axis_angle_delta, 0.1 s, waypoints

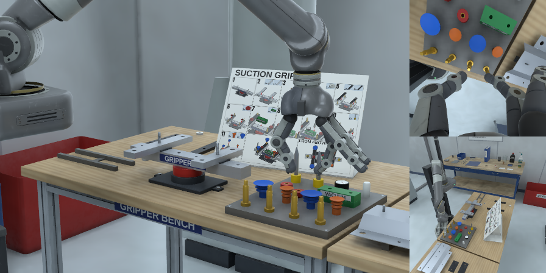R 504 -462 142, 1 -3 -100, 46 -89 3, 38, tips 0 -36 176, 30 121 160, 0 25 178, -30 122 160. Base. Camera -641 -1367 555, 66 71 -24, 73 -68 -1

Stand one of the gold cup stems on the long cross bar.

position: -0.1 -1.8 -0.6; rotation: 0.05 -0.09 -0.99 3.5; gripper: 3.0; thumb: 0.0 0.9 0.0; index: 0.0 0.4 -0.3; middle: 0.0 -0.1 0.0; ring: 0.0 0.3 -0.3
base: 0.0 0.0 0.0
